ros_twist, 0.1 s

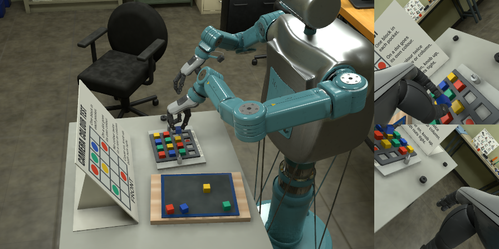R 353 -323 78, -11 0 -99, 99 0 -11, 96, tips 15 -12 123, 21 106 124, 4 106 125. L 485 -74 85, -1 0 -100, -99 12 1, 7, tips 15 -31 124, 16 -62 125, 7 -45 63. Base. Camera 837 1112 1024, -25 -76 -60, -95 30 2

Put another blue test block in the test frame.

right_twist: {linear: {x: 0.000, y: 0.000, z: 0.000}, angular: {x: 0.00, y: 0.00, z: 0.00}}
right_gripper: {position: 0.096}
right_thumb: {thumb_x: 0.000, thumb_y: 0.000, thumb_z: 0.000}
right_index: {index_x: 0.000, index_y: 0.000, index_z: 0.000}
right_middle: {middle_x: 0.000, middle_y: 0.000, middle_z: 0.000}
left_twist: {linear: {x: -0.012, y: -0.106, z: -0.065}, angular: {x: 0.02, y: 0.03, z: 0.05}}
left_gripper: {position: 0.000}
left_thumb: {thumb_x: 0.000, thumb_y: 0.000, thumb_z: 0.000}
left_index: {index_x: 0.000, index_y: 0.000, index_z: 0.000}
left_middle: {middle_x: 0.000, middle_y: 0.000, middle_z: 0.000}
cmd_vel: {linear: {x: 0.000, y: 0.000}, angular: {z: 0.00}}
